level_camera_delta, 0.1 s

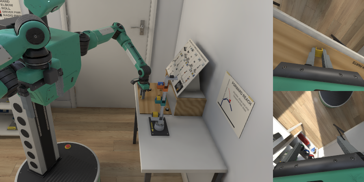R -240 379 517, 1 100 -1, 39 1 92, 110. L 99 875 1327, 0 100 0, -36 0 93, 20. Base. Camera 903, 3 53 85, 100 -6 0

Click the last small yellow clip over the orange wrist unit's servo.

R500500500 L501470494501501501480 B500500500
